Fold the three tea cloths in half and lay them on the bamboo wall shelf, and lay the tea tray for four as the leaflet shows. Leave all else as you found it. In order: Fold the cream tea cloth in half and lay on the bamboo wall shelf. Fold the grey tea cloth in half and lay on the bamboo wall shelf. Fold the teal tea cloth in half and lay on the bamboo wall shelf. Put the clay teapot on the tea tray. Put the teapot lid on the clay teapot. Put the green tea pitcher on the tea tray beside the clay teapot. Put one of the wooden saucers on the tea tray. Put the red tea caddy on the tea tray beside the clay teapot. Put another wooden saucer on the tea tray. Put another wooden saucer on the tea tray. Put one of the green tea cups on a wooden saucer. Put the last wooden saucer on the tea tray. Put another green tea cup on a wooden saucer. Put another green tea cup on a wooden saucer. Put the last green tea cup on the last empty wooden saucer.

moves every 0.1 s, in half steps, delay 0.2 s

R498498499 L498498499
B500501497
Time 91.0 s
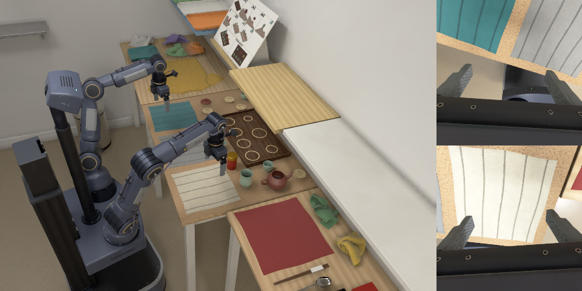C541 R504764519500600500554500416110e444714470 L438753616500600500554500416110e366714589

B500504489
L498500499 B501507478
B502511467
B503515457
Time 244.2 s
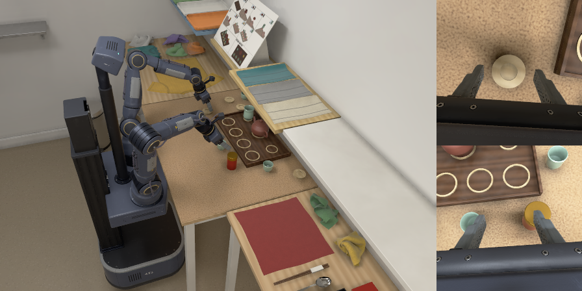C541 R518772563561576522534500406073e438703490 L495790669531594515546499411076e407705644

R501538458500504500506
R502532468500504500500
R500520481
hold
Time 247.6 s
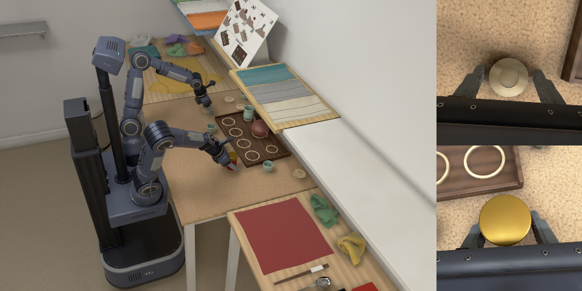C541 R529795555561577519530500405062e451704496 L497797669531594516546500411070e410706645

R498498499500500500497 L498498499500500500495
L498498499500500500494
hold
hold
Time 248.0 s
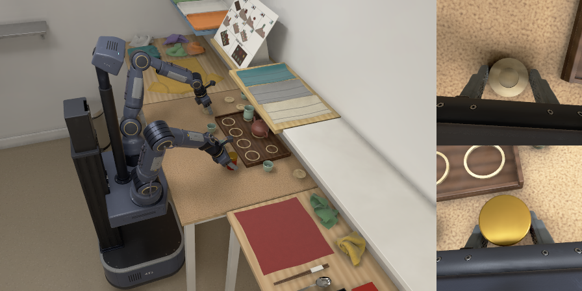C541 R529795555561577519530499405054e451704496 L497797669531594516546500411060e411706645

R498500499501500498495 L498498499500500500495
hold
R498498499500500500495
hold
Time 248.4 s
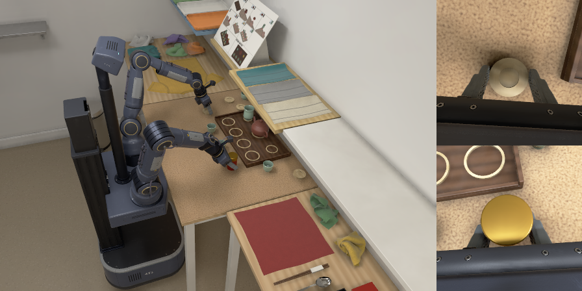C541 R529795555562577519530500405049e451704496 L497797669531594515546500411059e411706645

R498498499500500500495 L500498500500500500505
hold
hold
hold
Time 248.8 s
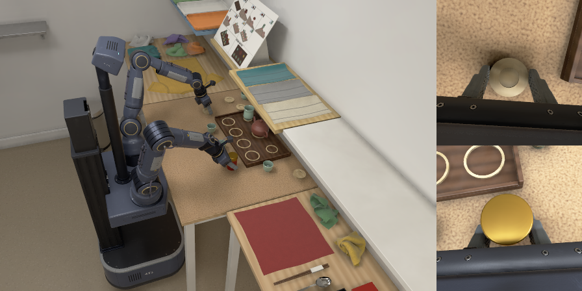C541 R529795555561577519530500405048e451704496 L497797669531594515546500411059e411706645

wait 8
R499498502
hold
hold
hold
R498488499
R501476498
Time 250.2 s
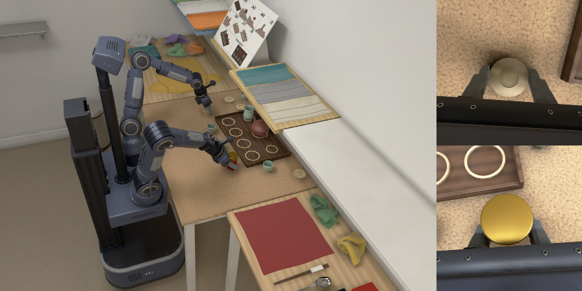C541 R529795555561577519530500405048e451704496 L497797669531594515546500411059e411706645

R501466498
R503464499
R503466499
R506472502
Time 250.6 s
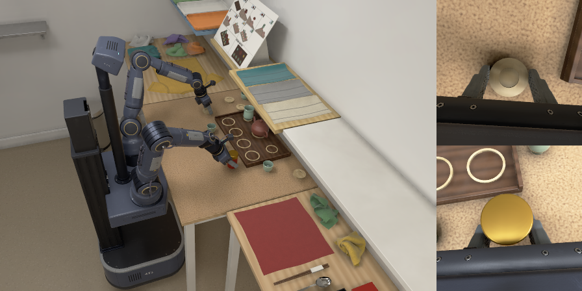C541 R529790555561577519530500405048e448704495 L497797669531594515546500411059e411706645

R514478509
R525484516
R542486527
R554486534500498500500
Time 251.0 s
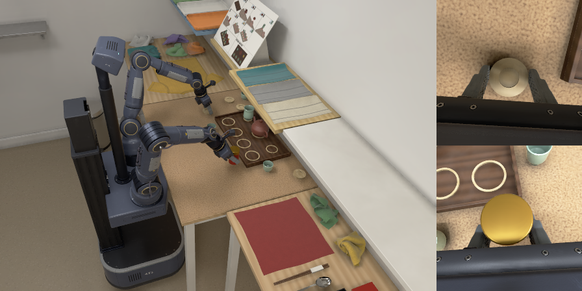C541 R532785557561577519530500405048e449704495 L497797669531594515546500411059e411706645

R562488540e563516524
R565490539498498499500
R569494541
R566498542501498498500
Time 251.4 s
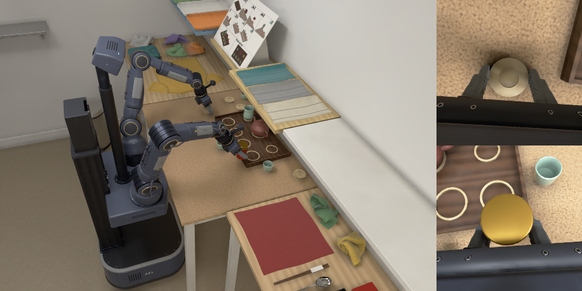C541 R544783564561577519531500405048e462707501 L497797669531594515546500411059e411706645

R569502541501498498500
R573502542
R571504541501498498500
R567508540
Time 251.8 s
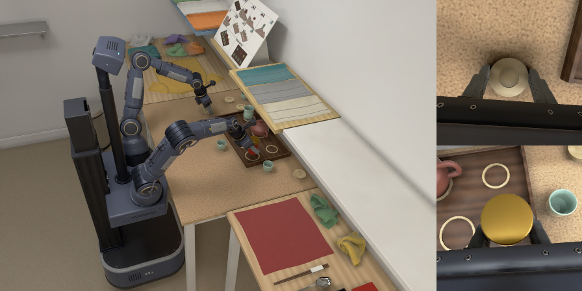C541 R561783574560577520532499405048e475713509 L497797669531594515546500411059e411706645

R558510532
R548510526
R538508519
R530510517
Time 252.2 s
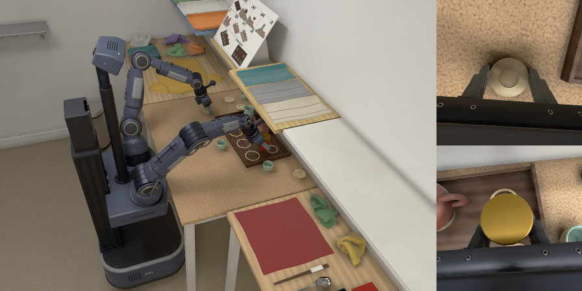C541 R574786582560577520533499406048e485720516 L497797669531594515546500411059e411706645

R525510513
R521512511
R516512508
R510510504
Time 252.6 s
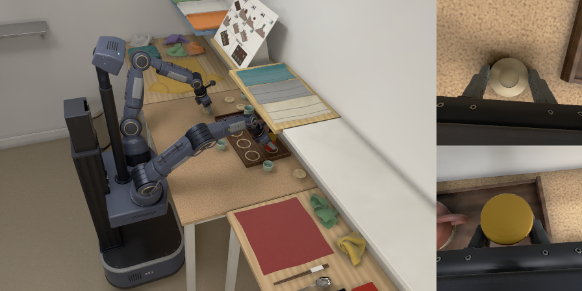C541 R579788585561577520533499405048e489724520 L497797669531594515546500411059e411706645

hold
hold
hold
R500498500
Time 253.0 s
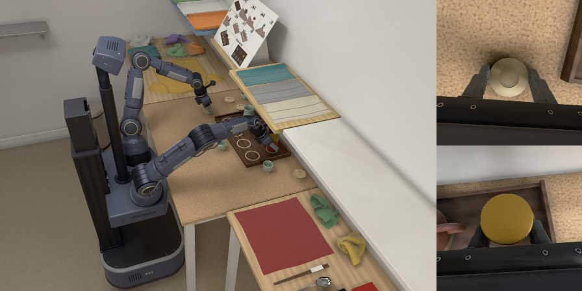C541 R581790586561577520533499406048e491725521 L497797669531594515546500411059e411706645

R502500501
R502502501
R502502501
R502502501
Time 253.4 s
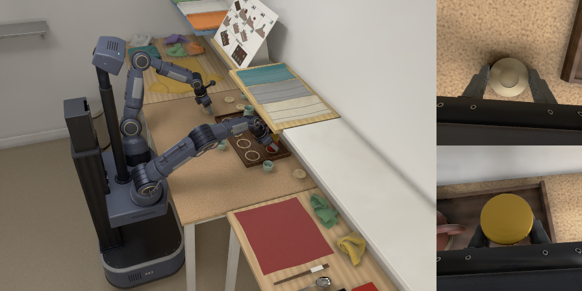C541 R582791586561577520533499406048e491726521 L497797669531594515546500411059e411706645

R502502501
hold
hold
hold
